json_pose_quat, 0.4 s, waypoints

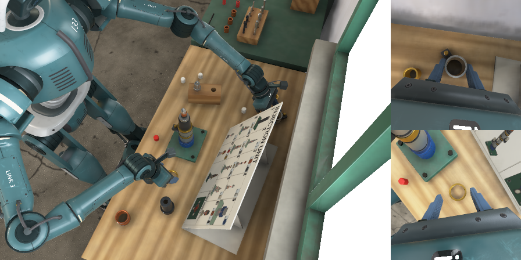R 422 -99 54, 17 38 -91, 91 -41 0, 66. L 711 278 31, 57 -6 -82, -10 -99 0, 49. Base. Camera 682 -443 1032, -20 47 -86, 93 36 -2
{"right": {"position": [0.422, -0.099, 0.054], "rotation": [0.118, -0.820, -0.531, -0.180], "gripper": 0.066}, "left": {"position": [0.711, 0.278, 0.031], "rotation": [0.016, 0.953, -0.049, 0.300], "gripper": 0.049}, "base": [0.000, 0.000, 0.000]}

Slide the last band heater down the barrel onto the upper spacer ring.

{"right": {"position": [0.424, -0.096, 0.043]}, "left": {"position": [0.711, 0.277, 0.041], "rotation": [0.017, 0.952, -0.053, 0.300], "gripper": 0.039}}
